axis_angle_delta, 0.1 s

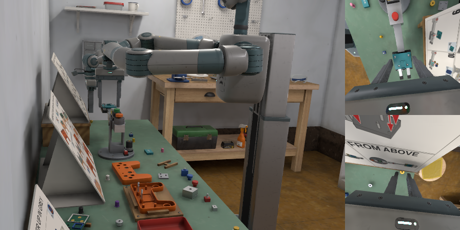R 756 -266 73, 0 0 -100, 21 -98 0, 30. L 638 -27 154, 0 0 -100, 98 21 0, 71. Base. Camera 491 1651 503, -9 -97 -22, -100 8 6

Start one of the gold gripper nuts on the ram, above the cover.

right position: 0.0 0.0 0.0
left position: 0.0 0.1 0.7; rotation: 0.14 -0.68 0.72 0.4
base: 0.0 0.0 0.0
